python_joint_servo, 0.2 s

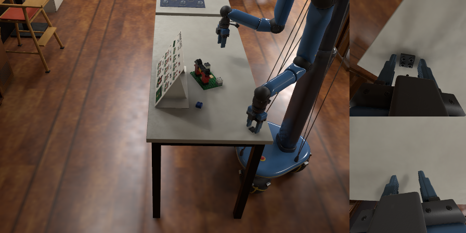R joints 18 -4 106 0 -103 -32, 395 -316 97, 0 0 -100, 25 -97 0, 46. L joints 39 -10 98 0 -88 -6, 304 398 17, 0 0 -100, 54 -84 0, 50. Torso joints 787. Base. Camera 777 1620 1203, -4 -74 -67, -100 2 4
right.servo_j([0.308, -0.064, 1.858, 0.001, -1.798, -0.559])
right.gripper.move(0.046)
left.servo_j([0.682, -0.176, 1.715, -0.001, -1.541, -0.108])
left.gripper.move(0.050)
torso.move(0.787)
base.move(0.000, 0.000, 0.000)

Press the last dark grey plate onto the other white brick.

left.servo_j([0.685, -0.177, 1.704, 0.000, -1.529, -0.110])
